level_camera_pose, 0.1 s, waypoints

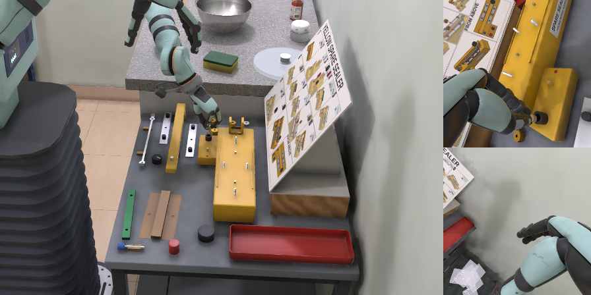R -76 395 789, 0 100 0, 100 0 -4, 81, tips 13 -10 103, 18 89 104, 3 89 105. L -4 891 1283, 8 99 14, -85 0 53, 0, tips 12 -31 105, 17 -38 104, 3 -46 106. Base. Camera 1769, 2 60 80, 100 -4 0
R481599447500600500600500496081t500500500i500500500m500500500 L499723571508599514415500553000t500500500i500500500m500500500 B500500500

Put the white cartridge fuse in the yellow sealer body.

L499724570t501490497i500501499m501506497
